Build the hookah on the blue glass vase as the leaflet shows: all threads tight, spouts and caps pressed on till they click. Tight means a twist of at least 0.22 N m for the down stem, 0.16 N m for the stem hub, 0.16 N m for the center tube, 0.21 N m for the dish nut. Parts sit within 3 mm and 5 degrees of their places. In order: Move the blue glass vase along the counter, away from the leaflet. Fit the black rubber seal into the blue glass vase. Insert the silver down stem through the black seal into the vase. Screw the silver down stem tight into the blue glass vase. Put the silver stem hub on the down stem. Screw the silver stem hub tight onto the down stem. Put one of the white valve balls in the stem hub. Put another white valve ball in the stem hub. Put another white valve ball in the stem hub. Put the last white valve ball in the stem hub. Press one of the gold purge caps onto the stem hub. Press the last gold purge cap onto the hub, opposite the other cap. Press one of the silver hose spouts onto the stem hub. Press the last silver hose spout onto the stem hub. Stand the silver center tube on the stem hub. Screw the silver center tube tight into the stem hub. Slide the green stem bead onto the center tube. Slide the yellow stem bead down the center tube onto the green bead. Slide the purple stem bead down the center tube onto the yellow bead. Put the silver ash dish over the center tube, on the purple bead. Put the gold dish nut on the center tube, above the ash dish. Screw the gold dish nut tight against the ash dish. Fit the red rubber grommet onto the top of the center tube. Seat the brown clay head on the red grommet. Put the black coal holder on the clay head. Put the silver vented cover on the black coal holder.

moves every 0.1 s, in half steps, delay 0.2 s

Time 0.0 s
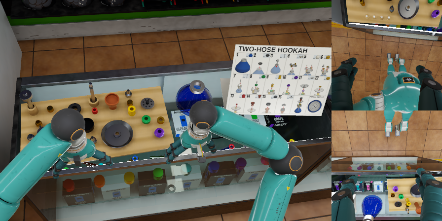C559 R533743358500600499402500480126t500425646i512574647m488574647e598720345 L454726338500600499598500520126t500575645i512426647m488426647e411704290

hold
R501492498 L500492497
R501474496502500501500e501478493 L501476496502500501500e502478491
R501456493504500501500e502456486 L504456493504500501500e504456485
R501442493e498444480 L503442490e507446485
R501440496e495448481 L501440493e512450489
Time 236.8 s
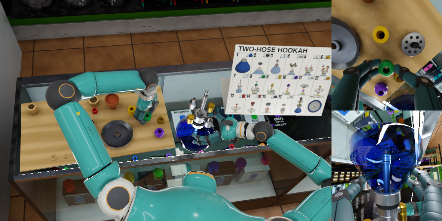C559 R549780404413541529469501405090t500448647i512561648m488548647e658764340 L498789420500600500566500575028t500523645i512479647m488477646e437707384

L551406485499492502500
L554408485500492500500e541456495
L557410485500488500500
L560412484500484500500
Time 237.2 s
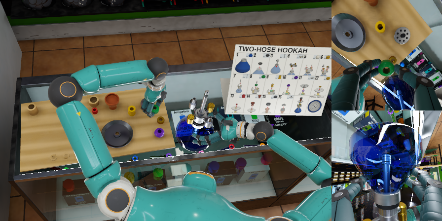C559 R549780404413541529469501405090t500448647i512561648m488548647e657764340 L506770418500600500562500578028t500523645i512480647m488477646e442700383

L562416484498484499500
L562414484498484499500
L561414483500484500500
L561414483500484500500e562458484
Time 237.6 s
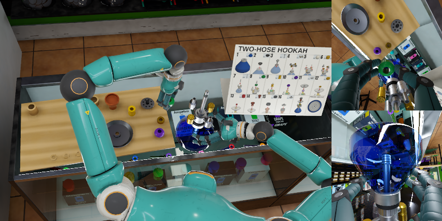C559 R549780404413541529469501405090t500448647i512561648m488548647e657764340 L519750414500600500554500584028t500523645i512480647m488477646e452691382

L561414483500484500500
L560412484500486500500
L560412484500488500500
L557422485500490500500
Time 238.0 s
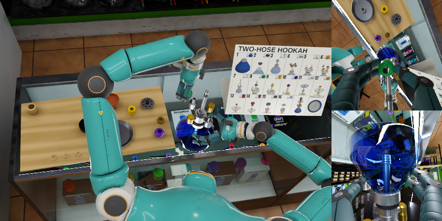C559 R549780404413541529469501405090t500448647i512561648m488548647e657764340 L532731410500600500543500590028t500523645i512479647m488477646e466682379

L546460489500494500500
L531498494500496500500
L514510499
hold
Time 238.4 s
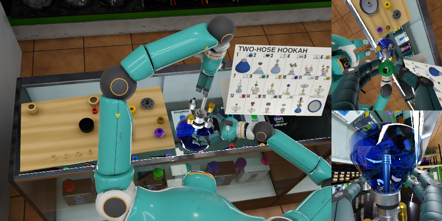C559 R549780404413541529469501405090t500448647i512561648m488547647e657764340 L544716406500600500537500593028t500523645i512479647m488477646e480678376

hold
hold
L499508502496500502500
L497514500495500503500
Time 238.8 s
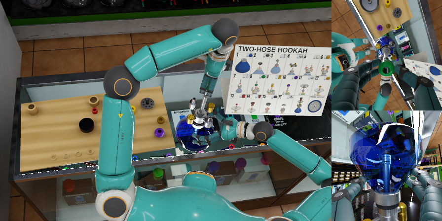C559 R549780404413541529469501405090t500448647i512561648m488548647e657764340 L546717406500600500536500593028t500523645i512479647m488477646e481678376

L497514503496500502500
L497512503
L500516503
L500520503
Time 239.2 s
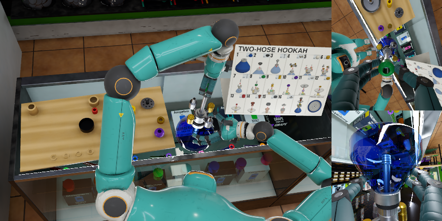C559 R549780404413541529469501405090t500448647i512561648m488548647e657764340 L546719406499600497536503593028t500523645i512479647m488477646e481679377

L499522502
L499520502
L500512503
L500504503
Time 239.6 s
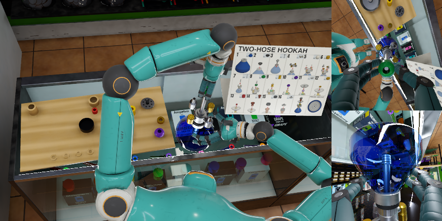C559 R549780404413541529469501405090t500448647i512561648m488548647e657764340 L546723406499600497536503593028t500523645i512479647m488477646e480680378

hold
hold
L499522502
L499544502498500499500
L497548503495500493500e478512511
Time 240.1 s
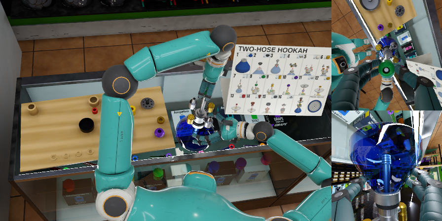C559 R549780404413541529469501405090t500448647i512561648m488548647e657764340 L546724406499600497536503593028t500523645i512479647m488477646e480680378

L497540503494500485500
L497534503492500475500
L496534505489500470500
L495532503486500467500
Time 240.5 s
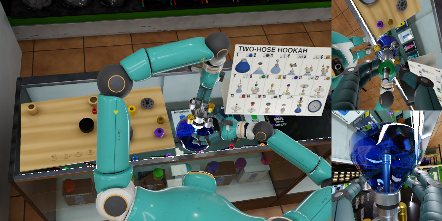C559 R549780404414541529469501405089t500448647i512561648m488547647e657764340 L546733406504600495536503593028t500523645i512480647m488477646e475682380

L495532503487500469500
L497532503490500474500
L497532503493500484500
L500534503496500492500
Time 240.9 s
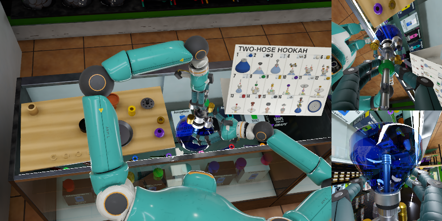C559 R549780404413541529469501405090t500448647i512561648m488548647e657764340 L545740406526595486536503593028t500523645i512480647m488477646e462690384

L500536503
L500532503
L500522503t500494499i500505499m500505499
Lt500498500i500502500m500502500
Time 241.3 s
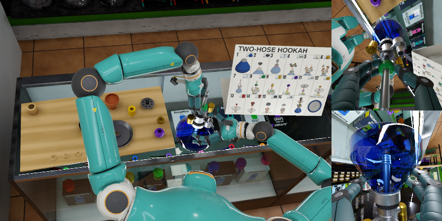C559 R549780404414541529469501405090t500448647i512561648m488547647e657764340 L545747406534593484537503593028t500523645i512480647m488477646e457694386

Lt500501500i500499500m500499500
Lt500502500i500498500m500498500
Lt500503500i500497500m500497500
Lt500504500i500496500m500496500
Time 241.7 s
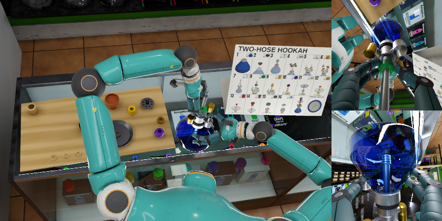C559 R549780404413541529469501405090t500448647i512561648m488547647e657764340 L545750406534593484537503593029t500524646i512479647m488476647e457695387

Lt500502500m500498500
Lt500502500i500496500
L500496500
L500474500
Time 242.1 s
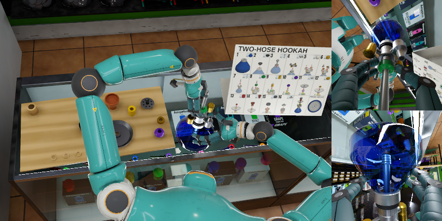C559 R549780404413541529469501405090t500448647i512561648m488548647e657764340 L545750406534593484537503593037t500528646i512475647m488472647e457695387

L499452502500500503500t500503500i500496500m500497500
L502448501505500512500t500505500i500495500m500495500e528466485
L504454501509500523500
L506460499511500530500
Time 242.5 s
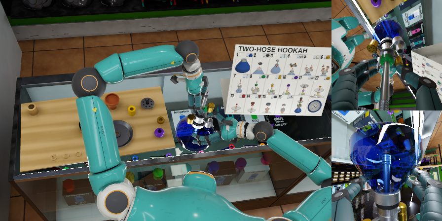C559 R549780404414541529469501405090t500448647i512561648m488548647e657764340 L545743406532593484536503593041t500530646i512471647m488471647e458693386

L504462501512500533500
L504462501512500533500
L503462500511500530500
L503458500507500519500
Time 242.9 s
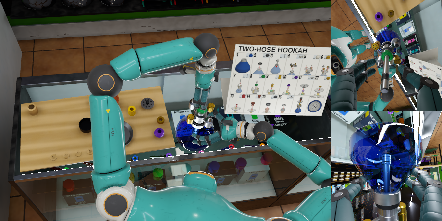C559 R549780404413541529469501405090t500448647i512561648m488548647e657764340 L546734406511599492536503593048t500533646i512468647m488468647e469685382

L502454501
L499450502
L495454503t500499500i500501500m500501500
L475476511
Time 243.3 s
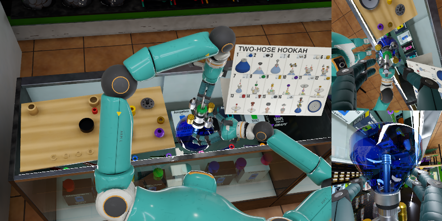C559 R549780404413541529469501405090t500448647i512561648m488548647e657764340 L546724406499600497536503593048t500533646i512468647m488468647e479680378

L453506519
L433538528e435508503
L422560531e426518508
L422570531502500501500e424528513
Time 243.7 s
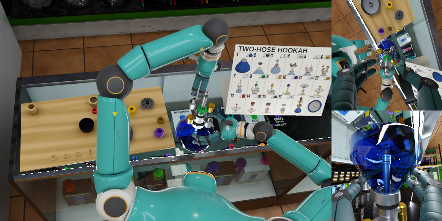C559 R549780404413541529469501405090t500448647i512561648m488547647e657764340 L539721408499600497536503593047t500533646i512469647m488468647e476680378

L426570530503500500500e427528507
Rt500523498i500481501m500481498 L426580530e433534509
L427576528e433532502
L427576528501500498500e438534500
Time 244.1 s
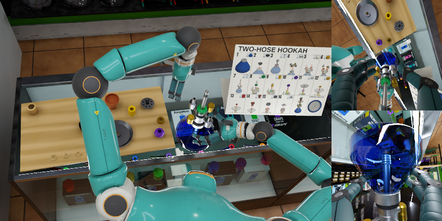C559 R549780404413541529469501405089t500448647i512561648m488547647e657764340 L522737415499600498536502593047t500532646i512469647m488468647e460685380

L426578530e442534498
L428574531e446534497
L429580529502500501500
L430576528
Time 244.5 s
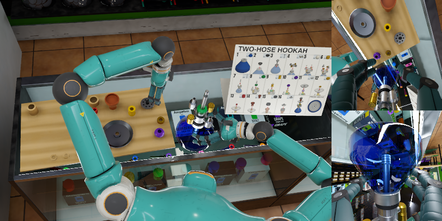C559 R549780404413541529469501405089t500447646i512560647m488547647e657764340 L506753420500600499536501593047t500532646i512469647m488468647e446692380

L430578528
L431584526
L438584524
L455572520
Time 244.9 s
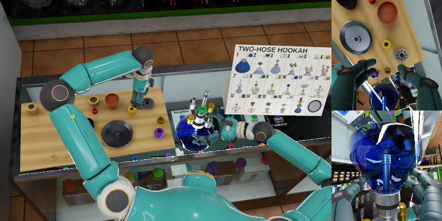C559 R549780404413541529469501405089t500447646i512560647m488547647e657764340 L491770426500600499536501593047t500532646i512469647m488468647e436701379

L471556513
L486532507e497506500
hold
hold
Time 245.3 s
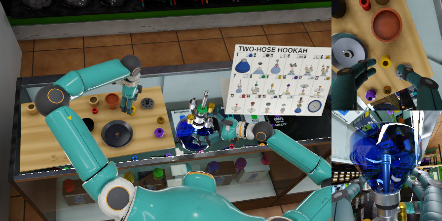C559 R549780404413541529469501405089t500447646i512560647m488547647e658764340 L482785429500600499536501593047t500532646i512469647m488468647e431707380

L502504501500500500500
hold
L502502501
L503516500
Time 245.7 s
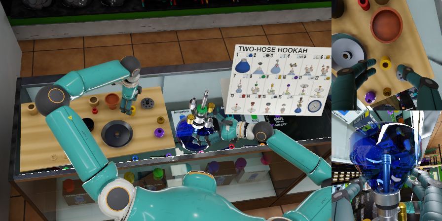C559 R549780404413541529469501405089t500447646i512560647m488547647e657764340 L482785429500600500536500593047t500532646i512469647m488468647e431707380

L504530498t500496500i500505500m500505500
L503532500t500495500i500506500m500506500
L502526501t500495500
Lt500495500i500506500m500506500
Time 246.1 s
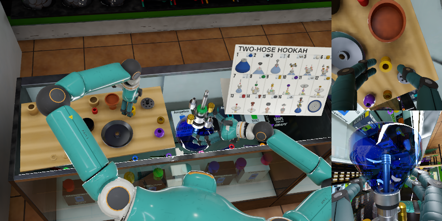C559 R549780404413541529469501405089t500447646i512560647m488547647e657764340 L483789429500600500536500593043t500531646i512471647m488470647e431708380

Lt500495500i500506500m500506500
Lt500495500i500506500m500506500
L500502503t500495500i500506500m500506500
Lt500495500i500506500m500506500
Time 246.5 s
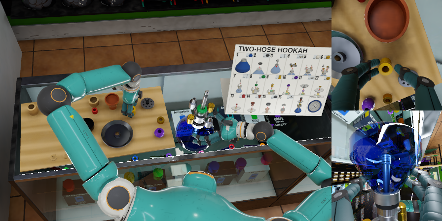C559 R549780404413541529469501405089t500447646i512560647m488547647e657764340 L483792429500600500536500593030t500525646i512478647m488477647e432709381

Lt500495500i500506500m500506500
Lt500497499i500502499m500502499
L500500500t500494498i500504498m500504498
L500488500t500491496i500507497m500507497
L499476502
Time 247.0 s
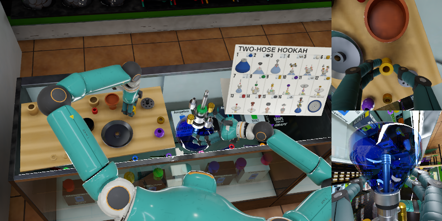C559 R549780404413541529469501405089t500447646i512560647m488547647e657764340 L483792429500600500536500593023t500522646i512481647m488481647e432709381

L500480503t500490497i500508498m500508498
hold
L500500503500500500500
hold
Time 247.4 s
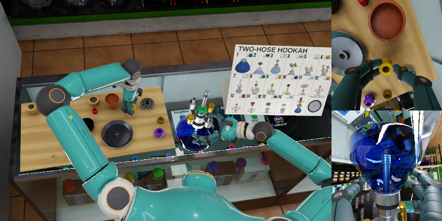C559 R549780404413541529469501405089t500447646i512560647m488547647e657764340 L483788429500600500536500593022t500521645i512482647m488481647e431708380

L500496500
L507476498
L518450494
L536430488
L551420482e525462498
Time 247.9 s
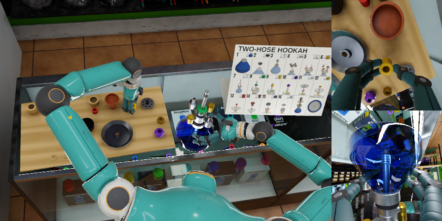C559 R549780404413541529469501405089t500448646i512560647m488547647e657764340 L484784428500600500536500593022t500521646i512482647m488482647e431708380

L559418482e534458500
L563420480
L565422478
L566426477
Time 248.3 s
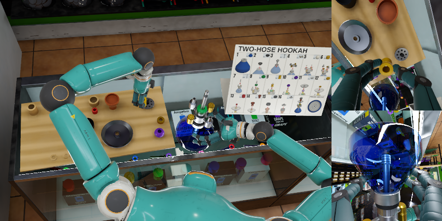C559 R549780404413541529469501405089t500448646i512560647m488547647e657764340 L495767425500600500536500593022t500521646i512482647m488482647e436700379

L569426477
L569426477
L569428477e558462499
L569428477e561462496
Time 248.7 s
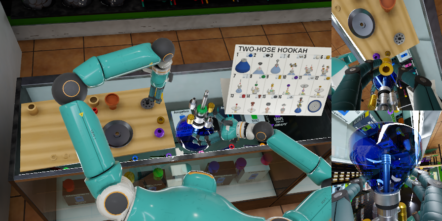C559 R549780404413541529469501405089t500448646i512560647m488547647e657764340 L510750419500600500536500593022t500521646i512482647m488482647e445693380

L569428477e560464493
L569428477
L568428478
L568424478
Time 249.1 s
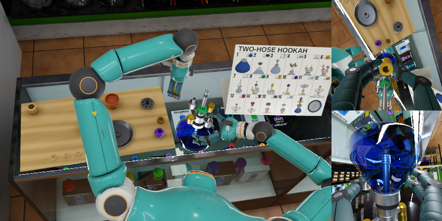C559 R549780404413541529469501405089t500447646i512560647m488547647e657764340 L525734414500600500536500593022t500521646i512482647m488482647e458685379

L568426478
L565432478
L554456482
L539484488
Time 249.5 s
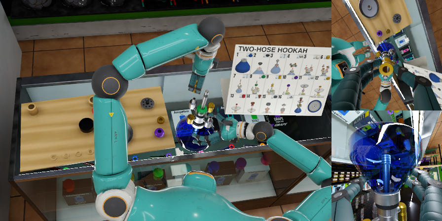C559 R549780404413541529469501405089t500448646i512560647m488547647e658764340 L540717408500600500536500593022t500521646i512482647m488482647e474679377

L519498495
hold
hold
hold
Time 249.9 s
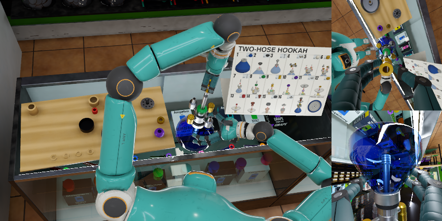C559 R549780404413541529469501405089t500448646i512560647m488547647e657764340 L547713406500600500536500593022t500521646i512482647m488482647e483677375

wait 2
L501500506
hold
L500502503
hold
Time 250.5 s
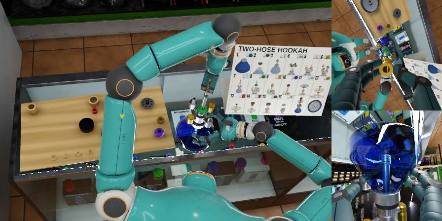C559 R549780404413541529469501405089t500448646i512560647m488546647e658764340 L546713406500600500536500593022t500521646i512482647m488482647e483677375

hold
L499508502499500502500
L497514500
L497516500499500502500
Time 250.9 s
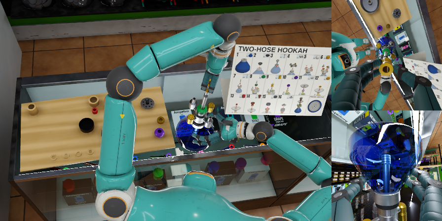C559 R549780404413541529469501405089t500448646i512560647m488547647e658764340 L547713406500600500536500593022t500521646i512482647m488482647e483677375

L499512502
L500516503
L500520503
L499522502
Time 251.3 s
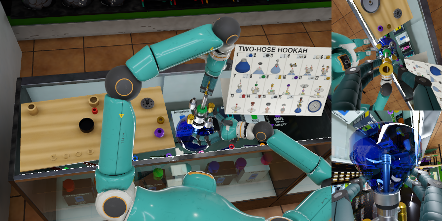C559 R549780404413541529469501405089t500448646i512560647m488546647e658764340 L546716406499600499536501593022t500521646i512482647m488482647e482678376

L499520502
L500514503
hold
hold
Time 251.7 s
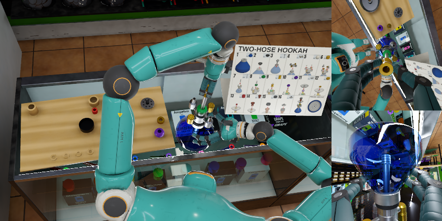C559 R549780404413541529469501405089t500448646i512560647m488546647e658764340 L546720406499600499536501593022t500521646i512482647m488482647e481679377

hold
L499522502e493500499
L499546502
L499558502
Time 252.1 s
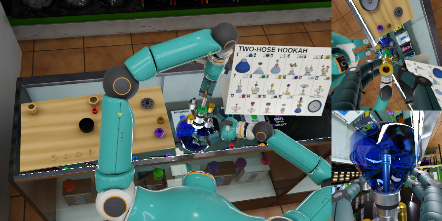C559 R549780404413541529469501405089t500448646i512560647m488547647e658764340 L546721406499600499536501593022t500521646i512482647m488482647e481679377

L500562503
L500560503
L500554503
L499540502
